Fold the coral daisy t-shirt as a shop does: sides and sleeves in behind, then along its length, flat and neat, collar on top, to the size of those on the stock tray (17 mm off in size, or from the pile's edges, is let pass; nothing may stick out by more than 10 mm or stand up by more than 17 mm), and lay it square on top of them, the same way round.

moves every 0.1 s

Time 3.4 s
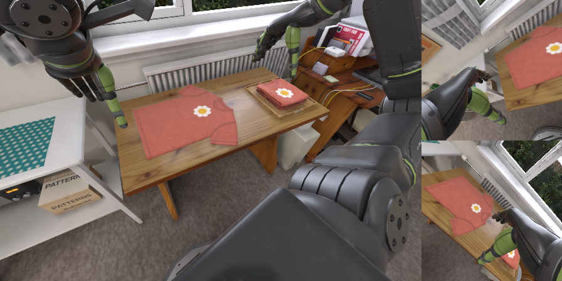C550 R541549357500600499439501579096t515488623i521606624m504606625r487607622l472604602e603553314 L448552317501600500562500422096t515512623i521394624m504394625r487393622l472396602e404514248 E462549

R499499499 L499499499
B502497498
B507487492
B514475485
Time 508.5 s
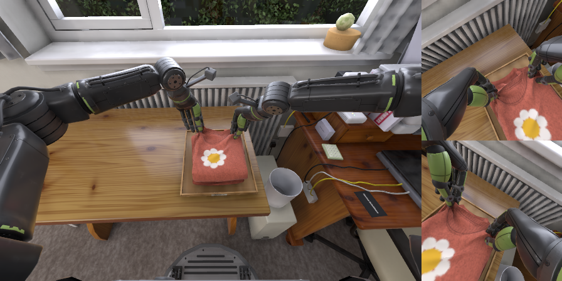C550 R520609351478596482482514597005t515534625i521553626m504556625r487558622l472560609e598532298 L489603354527588461500460408000t516457624i521447627m504451626r487453622l472451609e413552305 E500549

R500500503t500505500i500494498m500495500r500495500l501495500
Rt500505500m500495500r500495500l501495500
Rt500506500m500495500r500495500l500495500
R499499499t500507499m500495500r500495500l500495500
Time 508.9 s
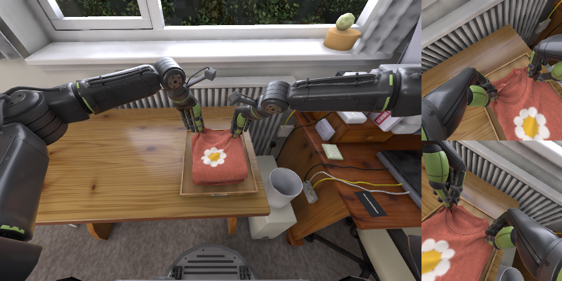C550 R520609352478596482482514597000t515536626i522550625m504550626r487552622l472554609e597533298 L489603354527588461500460408000t516457624i521447627m504451626r487453622l472451609e413552305 E500549

Rt502520493i498491497m500495498r500495500l500495500
Rt504535483i497482492m501491494
Rt506546473i496475487m501488492
hold
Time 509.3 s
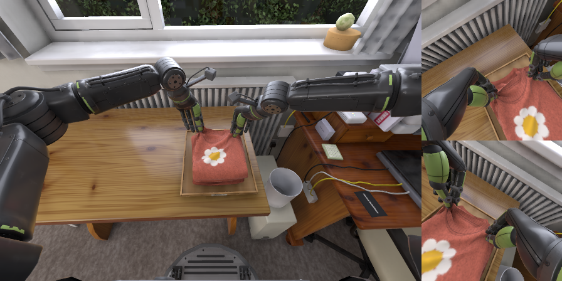C550 R520609352478596482482514597000t515539625i522551626m505549625r487547622l472549609e597533298 L489603354527588461500460408000t516457624i521447627m504451626r487453622l472451609e413552305 E500549

Rt506543474i496474486
R500499499
hold
hold
R500497499499500500500
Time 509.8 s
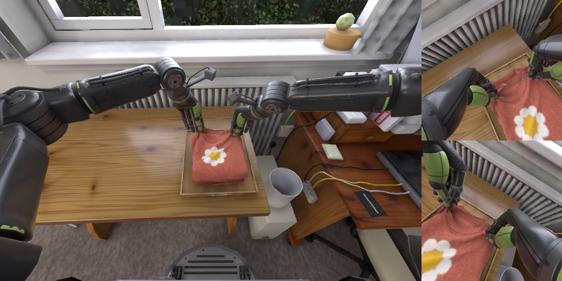C550 R520609352478596482482514597000t516541624i522552626m506549625r487547622l472549609e597533298 L489603354527588461500460408000t516457624i521447627m504451626r487453622l472451609e413552305 E500549

R500496500498500500500
R500494501496500500500
R500494501495500499500
R500493500495500499500
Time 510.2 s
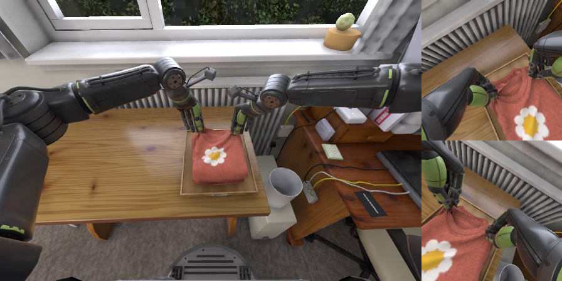C550 R520607352479595476482520596000t516541624i522552626m506549625r487547622l472549609e596532299 L489603354527588461500460408000t516457624i521447627m504451626r487453622l472451609e413552305 E500549

R499492500495500500500e494495502
R500493500494500500500e495497502
R500493501495500499500
R500494500496500499500
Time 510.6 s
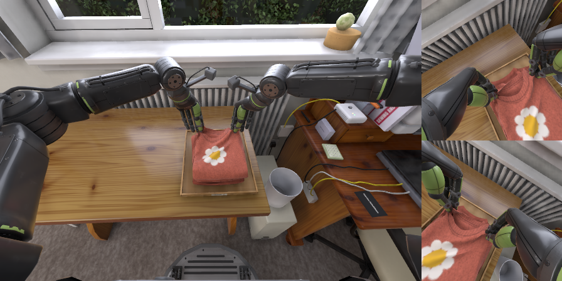C550 R520604352479593469483528594000t516541624i522552626m506550626r487547622l472549609e594531299 L489603354527588461500460408000t516457624i521447627m504451626r487453622l472451609e413551305 E500549

R500496499497500500500
R500497499498500500500
hold
R499499499
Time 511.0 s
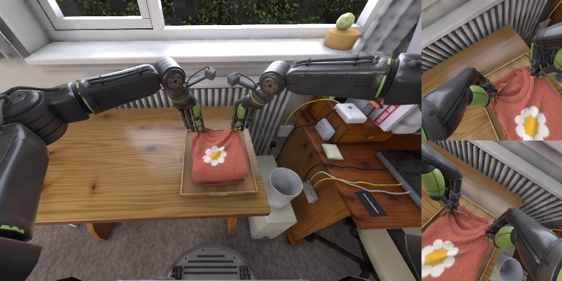C550 R520604352479592466483531594000t516541624i522552626m506550626r487547622l472549609e594531300 L489603354527588461500460408000t516457624i521447627m504451626r487453622l472451609e413551305 E500549

hold
hold
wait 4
R500499500499500500500 L499499500499500500500
R500499501497500500500 L499500501498500500500
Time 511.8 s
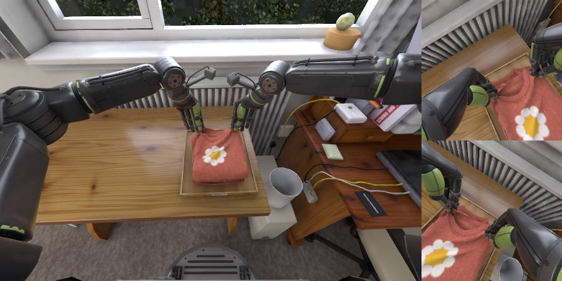C550 R520604353479591465483532593000t516541624i522552626m506550626r487547622l472549609e594531300 L489603354527588460500459409000t516457624i521447627m504451626r487453622l472451609e413551305 E500549

R500499501496500500500 L500500502497500500500
R500499502496500500500 L500500502496500499500
R500500502495500500500 L499499502496500499500
R499500502495500500500 L499499503496500500500
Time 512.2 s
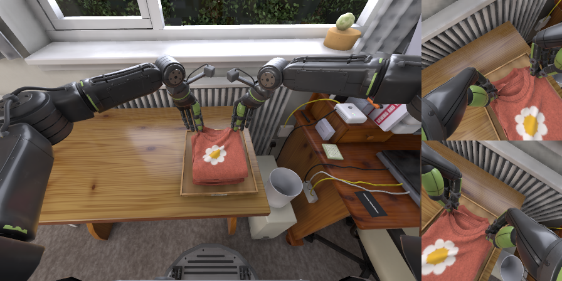C550 R520604353480589458483539591000t516541624i522552626m506550626r487547622l472549609e592533301 L488603355528585455500454411000t516457624i521447627m504451626r487453622l472451609e415552306 E500549

R500499502494500499500 L499500504495500500500
R500499502494500499500 L499500504495500499500
R500500503494500500500 L499500504495500499500
R500500503494500500500 L499500504495500500500
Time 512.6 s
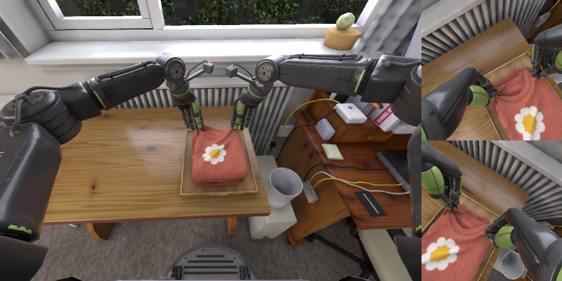C550 R520604355480585450483547587000t516541624i522552626m506550626r487547622l472549609e589535304 L488604357529581449499447415000t516457624i521447627m504451626r487453622l472451609e418553307 E500549

R500499502494500499500 L499500503495500500500
R499499502494499499500 L499500503495500500500i497528486
R500500502494499499500 L499500503495500500500
R500500502494500500500 L499500503496500500500
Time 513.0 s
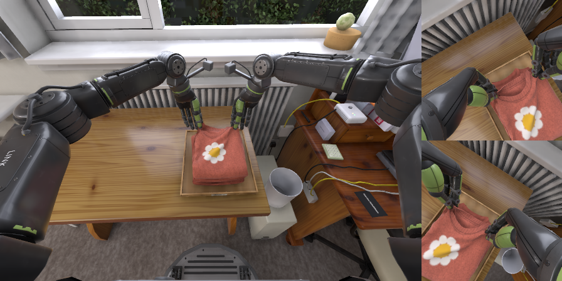C550 R520604356482580442484555582000t516541624i522552626m506550626r487547622l472549609e584537306 L488604359529577443499441420000t516457624i522447627m504451626r487453622l472451609e422554309 E500549

R500499501495500500500 L500500503496500499500
R500500501496500500500 L499500503497500499500
R499499501496500500500 L499499502497500500500
R500499501497500499500
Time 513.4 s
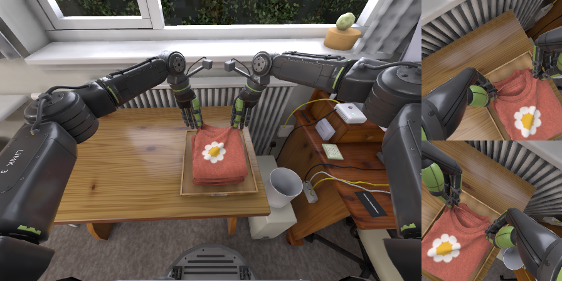C550 R520604356482576437484561578000t516541624i522552626m506550626r487547622l472549609e581539308 L488604360529574439499436423000t516457624i522447627m504451626r487453622l472451609e426554310 E500549

Rt505541475 L500499500499500500500
L499499500
hold
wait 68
R500499499499500500500 L500499500
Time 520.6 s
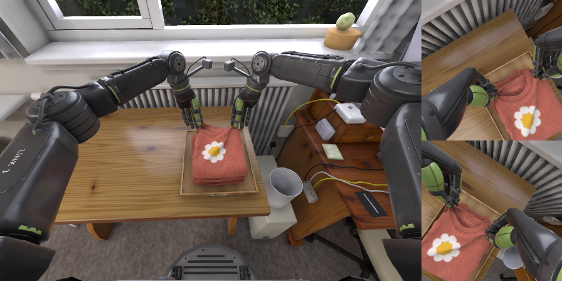C550 R520604357482576437484561578000t516541624i522552626m506550626r487547622l472549609e580539308 L487604361530573439499436423000t516457624i522447627m504451626r487453622l472451609e426554310 E500549

R500500500 L500500501499500500500
R500501501499500500500 L500500502
R500500501 L499501502499500500500
R500500501499500500500 L499501502498500500500
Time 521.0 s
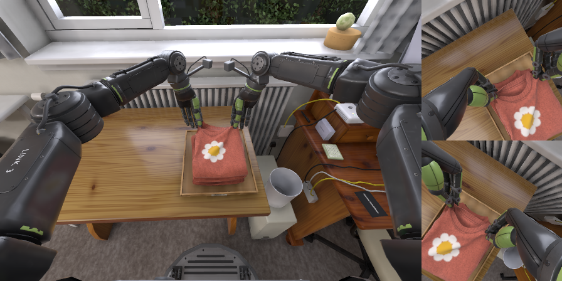C550 R520605357482574436484562577000t516541624i522552626m506550626r487547622l472549609e579540308 L487605362530572438499435424000t516457624i522447627m504451626r487453622l472451609e428555310 E500549

R500500501499500500500 L499501502
R500500501499500500500 L500500502
R500500500499500500500 L500500501499500500500
hold
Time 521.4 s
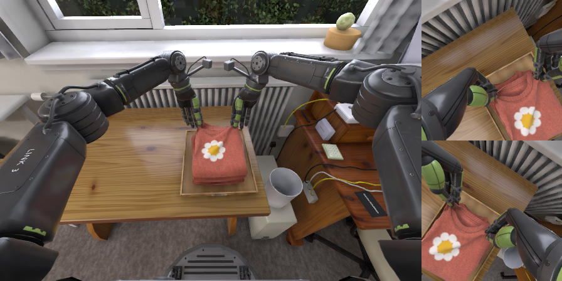C550 R520605358482573435484563576000t516541624i522552626m506550626r487547622l472549609e578541309 L487606363530571436499434425000t516457624i522447627m504451626r487453622l472451609e431555311 E500549

L499499499
R500499499
hold
hold
L500499499
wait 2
R500498500501500500500 L500499500502500500500
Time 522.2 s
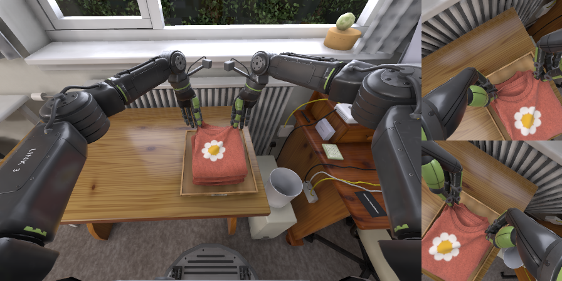C550 R520605358482573434484564575000t516541624i522552626m506550626r487547622l472549609e578541309 L487606363530571436499433426000t516457624i522447627m504451626r487453622l472451609e431555311 E500549

R500498501503500500500t504534481i497479490m498491494r500503500l499503500 L500499500504500500500t504467481i497522490m501509494r500497500l499497500
R500498501504500500500t501511494i498500499m498504498r500508500l498511501e501495499 L499499501504500500500t501490494i499503498m500495498r500489500l498489501
R500498500504500500500t500487500i499513499m499518500r499518500l499518501 L499499501504500500500t499514500i499488499m500483499r500481500l499482501
R499498501504500500500t500481501i500517499r500520500l501518500 L500499501504500500500t498521501i499484500m500480500r500481500l501485500
